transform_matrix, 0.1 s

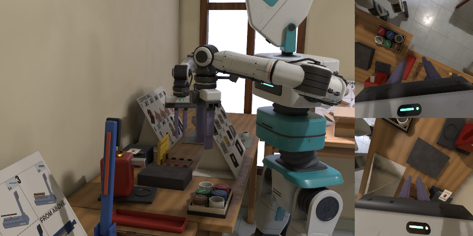R 419 -207 980, 1 1 -100, 97 -24 1, 18. L 492 257 1089, 0 0 -100, 0 100 0, 58. Base. Camera 934 1407 1457, -29 -93 -23, -96 30 1
right matrix: 0.240 0.971 0.008 0.419 0.971 -0.240 0.006 -0.207 0.008 0.006 -1.000 0.980; gripper: 0.018
left matrix: -1.000 -0.003 0.002 0.492 -0.003 1.000 -0.005 0.257 -0.002 -0.005 -1.000 1.089; gripper: 0.058
base: 0.000 0.000 0.000

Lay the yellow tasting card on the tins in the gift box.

right matrix: 0.328 0.945 0.004 0.425 0.945 -0.328 -0.003 -0.260 -0.001 0.005 -1.000 0.978
left matrix: -1.000 -0.003 0.002 0.492 -0.003 1.000 -0.004 0.257 -0.002 -0.004 -1.000 1.089
